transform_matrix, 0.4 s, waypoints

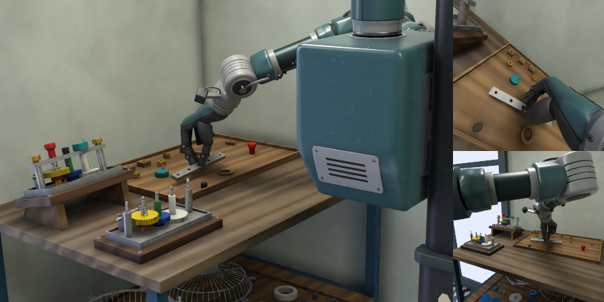R 621 -238 43, 0 2 -100, 100 3 1, 5, tips 15 36 124, 23 56 125, 6 57 125, -10 43 56, -22 42 50. Camera -471 956 518, 62 -74 -27, -77 -64 -3
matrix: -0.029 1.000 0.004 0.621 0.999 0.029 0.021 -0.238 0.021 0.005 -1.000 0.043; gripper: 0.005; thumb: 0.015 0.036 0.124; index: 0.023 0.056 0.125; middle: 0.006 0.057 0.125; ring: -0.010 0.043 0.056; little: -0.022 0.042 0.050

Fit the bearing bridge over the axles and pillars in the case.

matrix: 0.049 0.999 0.001 0.598 0.992 -0.049 0.115 -0.164 0.115 -0.005 -0.993 0.047; gripper: 0.000; thumb: 0.017 0.048 0.119; index: 0.023 0.052 0.123; middle: 0.005 0.051 0.123; ring: -0.010 0.042 0.056
